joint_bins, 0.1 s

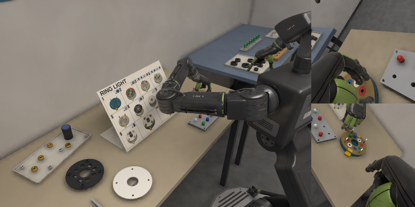R joints 91 85 -68 137 102 -68 10, 328 -231 1040, 0 2 -100, 71 71 1, 72, tips 15 -12 123, 15 105 124, 7 44 75, -10 40 66, -21 39 60. L joints 77 38 -76 95 109 -72 -54, 443 69 925, 2 -2 -100, 27 96 -1, 29, tips 15 -25 125, 24 -69 126, 6 -69 126, -10 -40 66, -21 -39 59. Torso joints 382. Base. Camera -368 868 1614, 71 -44 -55, -54 -84 -2

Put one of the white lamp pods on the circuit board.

128 128 128 128 128 128 128 190 128 128 128 128 128 128 128 128 128 128 128 128 128 128 128 127 134 128 143 127 128 133 77 128 128 128 128 128 128 128 128 128 128 128 128 128 128 128 128 128 128 128
